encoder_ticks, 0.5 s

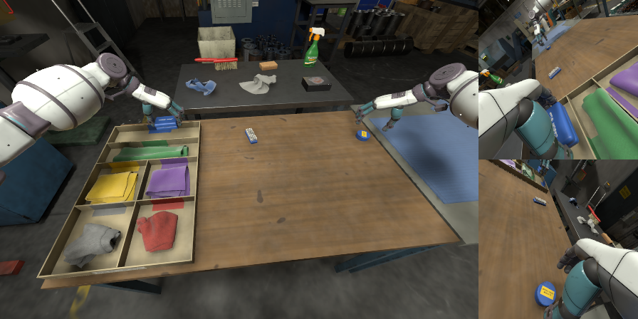R joints 96 65 -77 54 122 -65 -79, 775 -660 891, 7 -5 -100, 58 82 0, 86, tips 21 5 153, 29 111 155, 5 111 155. L joints 96 42 -70 68 107 -72 -72, 849 242 914, 8 0 -100, -3 100 0, 87, tips 22 -5 154, 30 -112 155, 6 -112 155. Torso joints 455. Base. Head -6 50. Camera 205 -8 1408, 63 -6 -77, -10 -100 0
3141,2787,1166,2658,3438,1309,1147,86,21,5,153,29,111,155,5,111,155,3139,2521,1255,2820,3266,1228,1232,87,22,-5,154,30,-112,155,6,-112,155,455,0,0,2048,1983,2622

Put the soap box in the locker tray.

3141,2788,1166,2658,3437,1309,1147,86,21,5,153,29,111,155,6,112,155,3145,2531,1270,2698,3292,1161,1101,72,22,-22,153,30,-101,155,6,-107,155,455,0,0,2048,1983,2622
